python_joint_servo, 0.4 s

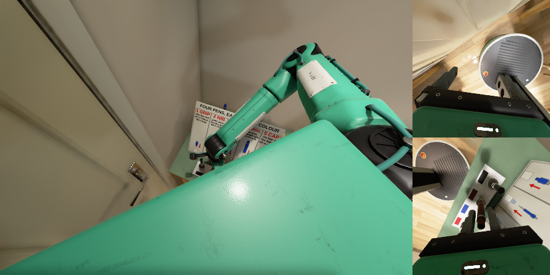R joints 71 38 -129 117 -134 56 -164, 347 -184 919, 1 0 -100, 99 -13 1, 29. L joints -36 24 -19 95 8 -53 25, 130 290 706, 0 0 -100, 0 -100 0, 110. Torso joints 902. Base. Head -26 60. Camera 113 -29 1676, 45 -22 -87, -43 -90 0
right.servo_j([1.240, 0.662, -2.256, 2.042, -2.335, 0.984, -2.864])
right.gripper.move(0.029)
left.servo_j([-0.626, 0.418, -0.340, 1.651, 0.143, -0.923, 0.435])
left.gripper.move(0.110)
torso.move(0.902)
base.move(0.000, 0.000, 0.000)
head.move(-0.450, 1.050)

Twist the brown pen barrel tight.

right.servo_j([1.265, 0.647, -2.288, 2.043, -2.330, 0.963, -2.971])
